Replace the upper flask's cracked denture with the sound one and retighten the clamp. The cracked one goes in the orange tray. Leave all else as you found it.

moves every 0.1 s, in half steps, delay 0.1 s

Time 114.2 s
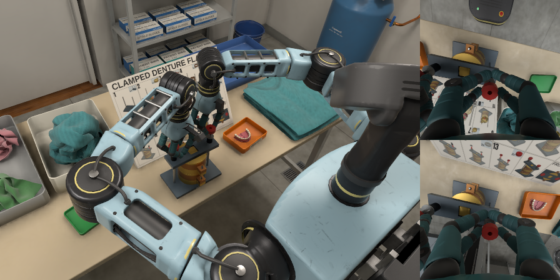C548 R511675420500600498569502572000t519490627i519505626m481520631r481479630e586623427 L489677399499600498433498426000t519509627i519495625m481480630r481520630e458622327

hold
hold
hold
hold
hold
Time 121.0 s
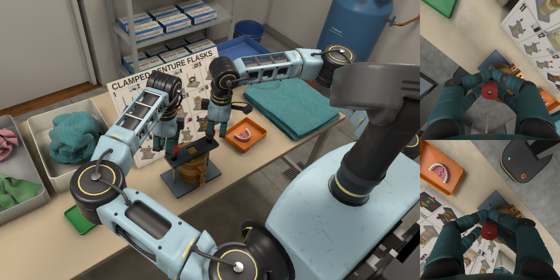C548 R514679421499600502468502405000t519490627i519505626m481519630r481478631e593622429 L482680402500600502529498596000t519509627i519495625m481480630r481520630e459627329

R488496481499626501500e483490494 L514498512501628499500
R489496486499604501500e483460488 L514498506501606499500
R493496490500566500500e486456488 L508498503500568500500
R497496494500532500500
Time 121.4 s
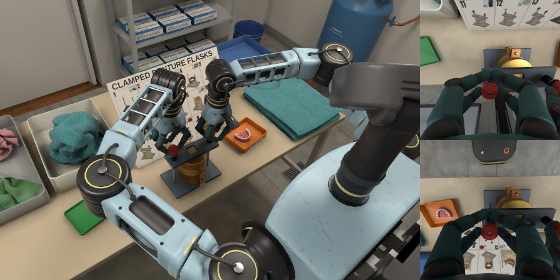C548 R514679420501600502412502453000t519490627i519505626m481519630r481478631e591619428 L483680405502600502587497549000t519509627i519495625m481480630r481520630e461626332

R501496496
hold
hold
hold
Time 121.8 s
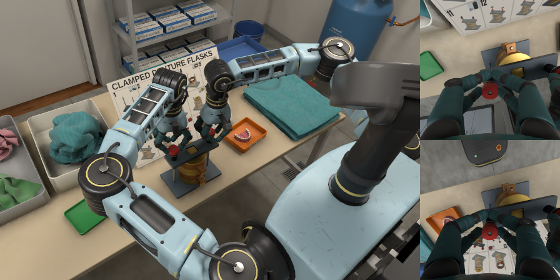C548 R515679420501600501406502467000t519490627i519505626m481520631r481479631e590615427 L484680405502600501593498536000t519509627i519495625m481480630r481520630e461626333

R503496497500498500500t500499500i500501500m500484494r500517494 L501496499501496501500t500501500i500499500m500515494r500484494
R506496500500488500500t500492502i500510503m500494497r500508497 L500496497501486501500t500508502i500490503m500506498r500493498
R510496504500446500500t500485504i500520505m500504500r500497500 L496496493500446500500t500516504i500481505m500496500r500504500
R515496510501398501500t500484503i500522505m500508500r500493500 L489498489501400499500t500517504i500479505m500492501r500508501
R517498514501366501500t500489502m500508501r500492501 L486500483501366499500m500492501r500508501
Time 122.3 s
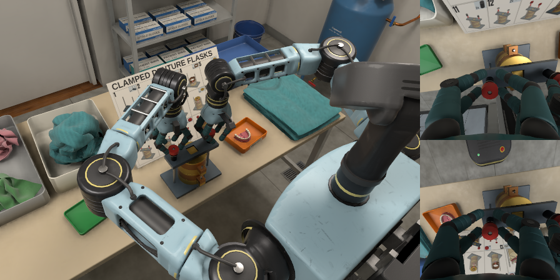C548 R515678420501600501413502451020t519480630i519516629m481522630r481478631e591615428 L484680405502600502586498551020t519520630i519484629m481478630r481522630e461625332

R515500519500352500500i500508501r500495500 L488502479500352500500
R510500521500348500500m500502500r500498500 L492500477500348500500m500498500r500502500
R504500524500348500500 L496498476500348500500i500498500
R500500523500348500500 L502498476500348500500
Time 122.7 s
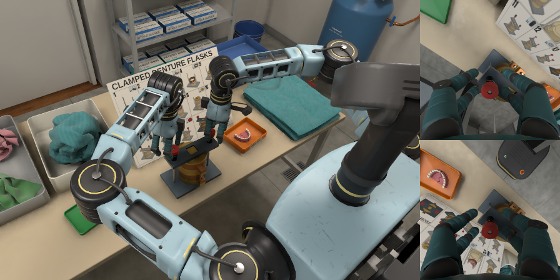C548 R514678422499600501480501402039t519472631i519528631m481528631r481472631e593618429 L482680402500600503518497598039t519528631i519473631m481471631r481528631e459626329

R495500521501348499500e490508498 L506498475499346499500
R490500518503346500500e486506497 L512500478499346499500
R486502517501346501500e483508497 L514500478499346499500
R481500512501348501500e483512497 L519500482500348500500
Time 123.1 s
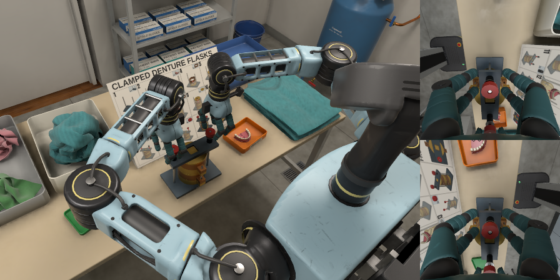C548 R512678422499600500564501423040t519472631i519528631m481528631r481472631e593620429 L483680399498600502434497575040t519528631i519472631m481472631r481528631e457625326

R480500508501348501500e476512495 L521498485500348500500
R479498501501348501500e477508494 L526498492500348500500
R480498497500346500500 L525498498499348499500
R482498493500348500500 L524498502500348497500
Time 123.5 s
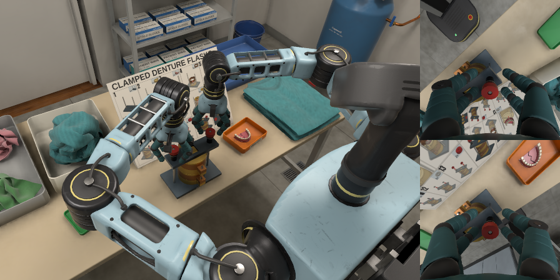C548 R511678421499600499600501502040t519472631i519528631m481528631r481472631e590621428 L486680397497600500400497495040t519528631i519472631m481472631r481528631e457625325

R483500488500356500500 L523496506501354499500
R489500489501398501500 L515496504500396500500
R494500491501444501500 L508498503500444500500
hold
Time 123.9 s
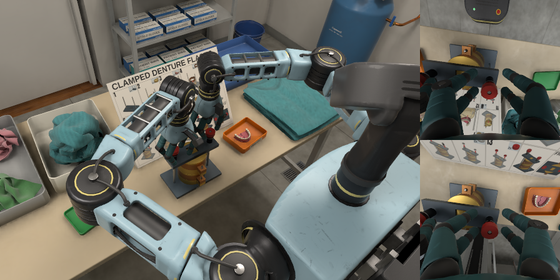C548 R512679419500600498572501569040t519472631i519528631m481528631r481472631e586622427 L489680398498600497430497428040t519528631i519472631m481472631r481528631e458624327

hold
hold
hold
R501498499t500512500i500488500m500489500r500512500 L503498497500502500500t500487500i500512500m500512500r500488500
R501498499500502500500
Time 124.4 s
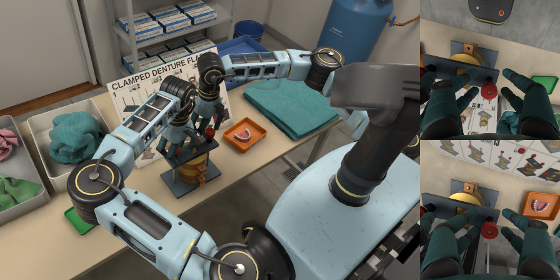C548 R512679419500600499569501573040t519472631i519528631m481528631r481472631e586623427 L489680399499600498434497425040t519528631i519472631m481472631r481528631e458624328

R501496499500504500500t500512500i500488500m500488500r500512500 L501498499500504500500t500488499i500512500m500512500r500488500
R503498500500512500500t500500499i500500499m500499499r500502499 L499498499500512500500i500505500m500499500r500500499e501496501
R508500503500552500500t500501498i500496498m500493497r500508497 L492500494500552500500t500498499i500501499m500505498r500496498
R514500506500598500500t500505496i500490495m500485494r500515493 L486500491500598500500t500496498i500506497m500511496r500489496
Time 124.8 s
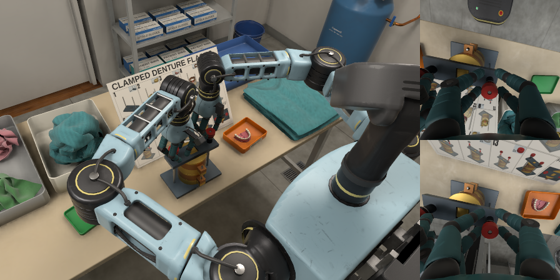C548 R512678419500600498571501571016t519484631i519516631m481522632r481478632e586622427 L489680399499600497432497427014t519514631i519484631m481478632r481522632e458624328

R520498506500634500500t500508496i500486494m500483493r500518492 L480500491500634500500t500492496i500513494m500519493r500482494
R525498503500648500500i500490495 L477498494500648500500t500489495i500517493m500523491r500479492
R527498499500652500500t500502499i500495498r500517494e521486505 L477498500500652500500t500492497i500512495r500479492
R527496493500652500500i500499500e521486505 L477498505500652500500t500496499
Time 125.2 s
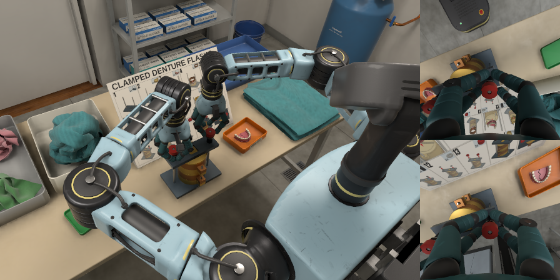C548 R511679420499600499599501512000t519490627i519506626m481520630r481479630e589622428 L486680398498600499401498485000t519507627i519494627m481479631r481519631e457625326

R524496488500652500500e517488503 L480498508501652501500
R523498483500652500500e514492503 L484498512501652501500
R519498479500652500500e510492502 L487498515501654501500i500506497
R516496476499654499500e506490500 L490500518501654501500
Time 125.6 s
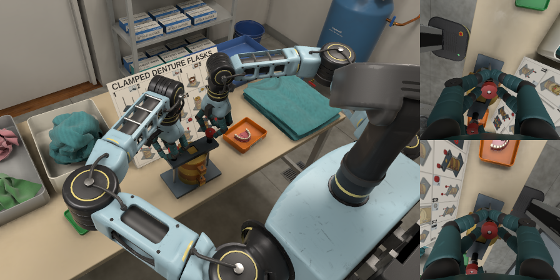C548 R512679421498600501572502430000t519490627i519505626m481519630r481479631e593620429 L483680399498600501426498567000t519507628i519495627m481479631r481519631e457626326

R512496475497654500500e501488499 L497500520501654501500
R506496475497654500500 L500500520501652501500
R500496475500652500500 L505500520501652501500
R495496474500652500500 L510500519501652501500
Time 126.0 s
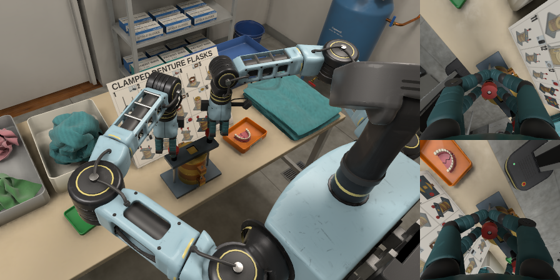C548 R513679421499600502490502401000t519490627i519505626m481519630r481479631e594618429 L482680402500600502507498600000t519507628i519495627m481479631r481519631e459626329

R490496476500652500500 L515500516501654501500
R488496479499646501500 L517500512500646500500
R490496484499604501500 L514500506500604500500
hold
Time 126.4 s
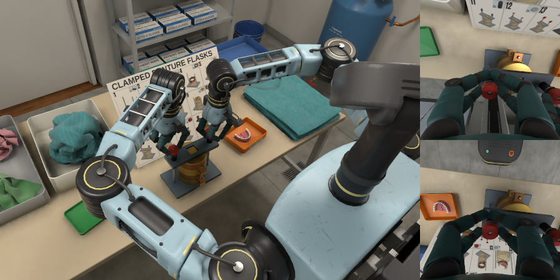C548 R515679420501600502417502445000t519490627i519505626m481520630r481480631e591616428 L483680405502600502582498557000t519507628i519495627m481480631r481520631e461626332

R500496494500520500500 L503500497503520500500
Lm500521492
Rm500483494
L500500497
